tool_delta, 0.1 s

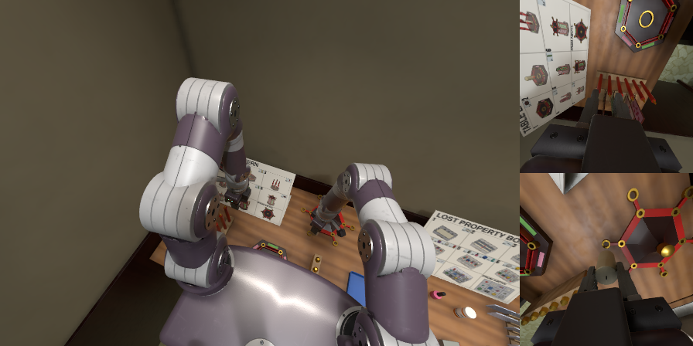R 256 893 339, 1 100 0, 70 0 71, 37. L -85 706 367, -8 100 3, -39 0 -92, 28. Base. Camera 1820, 0 81 58, 100 0 0

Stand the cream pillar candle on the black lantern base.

R539469494501501492490 L500500500 B500500500
